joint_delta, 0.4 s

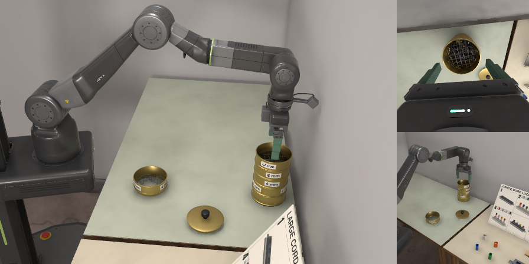R joints 20 58 36 0 87 -3, 693 -297 198, 0 0 -100, -29 -96 0, 110. Torso joints 423. Base. Camera 245 -1250 878, 19 82 -53, 98 -21 3

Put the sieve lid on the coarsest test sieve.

R543414649501439457479 B500500500
